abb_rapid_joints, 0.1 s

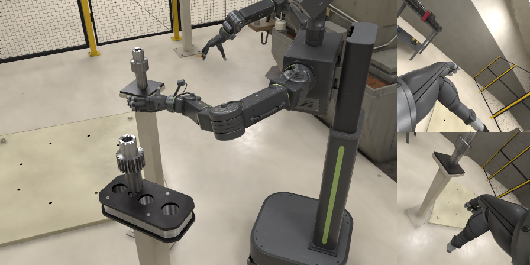R joints 120 59 -117 118 -105 55 -129, 519 -201 143, 0 0 -100, 97 26 0, 81, tips 13 -10 103, 18 89 104, 3 90 105, -11 90 102, -24 88 86. L joints 98 70 -116 118 -19 -56 -159, 609 292 200, 85 -52 0, -52 -85 0, 81, tips 12 25 94, 18 -104 95, 3 -104 96, -10 -105 93, -24 -101 75. Torso joints 636. Camera -143 1445 930, 35 -75 -56, -92 -39 -4
T_ROB_R: MoveAbsJ [119.6,58.6,-117.0,117.7,-105.3,55.2,-129.5], vmax, fine, tool0;
T_ROB_R: g_MoveTo 80.6;
T_ROB_R: Set_thumb [12.5,-10.4,103.3];
T_ROB_R: Set_index [17.7,89.0,104.3];
T_ROB_R: Set_middle [3.3,89.6,105.3];
T_ROB_R: Set_ring [-10.5,89.9,102.2];
T_ROB_R: Set_little [-23.7,87.8,85.8];
T_ROB_L: MoveAbsJ [97.9,69.7,-115.9,118.0,-18.6,-56.2,-158.8], vmax, fine, tool0;
T_ROB_L: g_MoveTo 80.6;
T_ROB_L: Set_thumb [12.5,25.1,94.3];
T_ROB_L: Set_index [17.6,-103.8,95.1];
T_ROB_L: Set_middle [3.5,-104.4,96.4];
T_ROB_L: Set_ring [-10.3,-104.7,93.3];
T_ROB_L: Set_little [-24.4,-100.6,75.3];
Set_torso [635.6];

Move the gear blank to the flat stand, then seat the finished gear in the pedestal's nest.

T_ROB_R: MoveAbsJ [119.6,58.5,-117.0,117.7,-105.4,55.3,-129.4], vmax, fine, tool0;
T_ROB_L: MoveAbsJ [98.4,78.3,-116.2,122.5,-19.9,-55.8,-160.4], vmax, fine, tool0;
T_ROB_L: Set_thumb [13.1,25.1,94.5];
T_ROB_L: Set_index [17.7,-104.1,94.3];
T_ROB_L: Set_middle [3.6,-103.9,96.1];
T_ROB_L: Set_ring [-10.4,-104.6,93.3];
T_ROB_L: Set_little [-24.8,-100.4,75.4];
